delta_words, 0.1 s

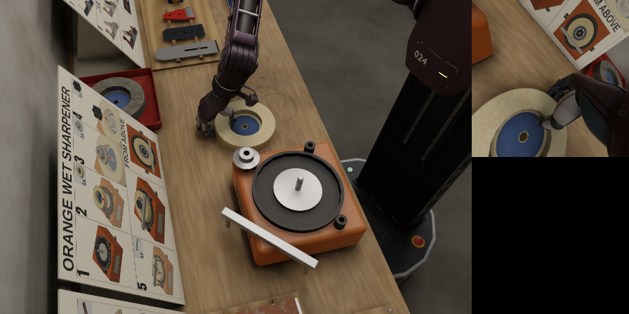R -20 801 636, 27 96 9, -91 29 -31, 44, tips 13 11 104, 17 67 106, 3 67 105, -11 68 102, -23 69 92. Base. Camera 1676, 2 82 57, 100 -2 0

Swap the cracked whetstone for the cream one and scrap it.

R down 7 away 1 tipaway 0 close 1t500499500i500500500m500501500r500500500l500500500 B500500500
